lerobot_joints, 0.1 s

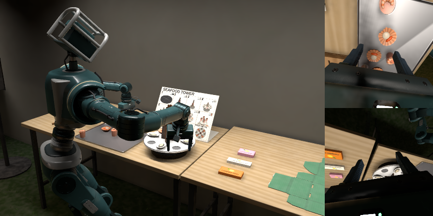R joints 103 82 -109 115 -80 68 -36, 401 -330 947, 13 29 -95, -91 42 0, 82. L joints 42 67 -54 118 71 -90 -15, 376 310 863, 0 0 -100, -87 -50 -1, 76. Torso joints 395. Base. Camera -181 -1388 1543, 40 86 -32, 90 -43 0
{"right_j1.pos": 103.2, "right_j2.pos": 82.0, "right_j3.pos": -109.3, "right_j4.pos": 114.8, "right_j5.pos": -80.3, "right_j6.pos": 68.2, "right_j7.pos": -35.5, "right_grip.pos": 75, "left_j1.pos": 42.3, "left_j2.pos": 67.2, "left_j3.pos": -54.0, "left_j4.pos": 117.8, "left_j5.pos": 70.6, "left_j6.pos": -89.7, "left_j7.pos": -15.1, "left_grip.pos": 69, "t1.pos": 395.4, "forward.pos": 0.0, "left.pos": 0.0, "turn_left.pos": 0.0}

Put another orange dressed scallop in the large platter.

{"right_j1.pos": 103.2, "right_j2.pos": 81.9, "right_j3.pos": -109.3, "right_j4.pos": 114.8, "right_j5.pos": -80.3, "right_j6.pos": 68.2, "right_j7.pos": -35.5, "right_grip.pos": 75, "left_j1.pos": 39.1, "left_j2.pos": 72.6, "left_j3.pos": -52.8, "left_j4.pos": 119.9, "left_j5.pos": 72.1, "left_j6.pos": -86.2, "left_j7.pos": -8.1, "left_grip.pos": 69, "t1.pos": 395.4, "forward.pos": 0.1, "left.pos": 0.0, "turn_left.pos": 0.0}
